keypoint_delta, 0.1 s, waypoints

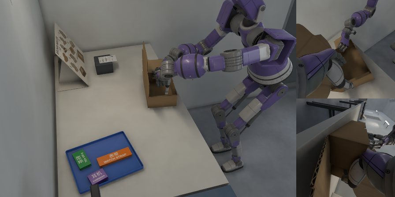R 16 1012 1430, -91 40 -9, 10 0 -100, 0, tips 18 36 107, 20 50 108, 6 45 63, -10 43 56. L 89 946 1219, 1 100 -1, 23 -1 -97, 67, tips 15 -8 124, 20 -91 125, 4 -90 125, -13 -86 122. Base. Camera 1063, 0 64 77, 100 0 0

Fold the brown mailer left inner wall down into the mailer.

R502513501497493499497493499t501511494i502490493m500500500r500499501 L485496518502502508495500497t500501500i501505500m501503500r500500500 B500500500
